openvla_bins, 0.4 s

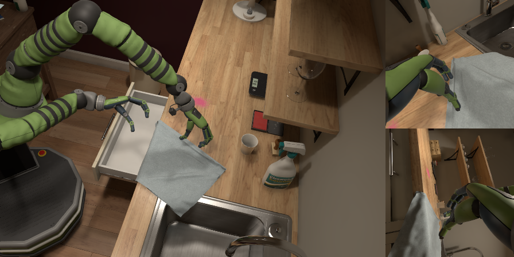R -220 -27 1411, 68 72 13, 72 -69 8, 65, tips 15 1 145, 23 81 144, 6 81 144. L -5 48 1386, -19 71 68, -94 -33 7, 66, tips 15 0 145, 23 -80 144, 6 -81 144. Camera 2098, 10 -61 -79

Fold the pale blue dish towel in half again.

131 148 108 176 137 159 140 128 128 128 128 128 128 128 128 128 122 127 131 134 148 144 142 128 128 128 128 128 128 128 128 128
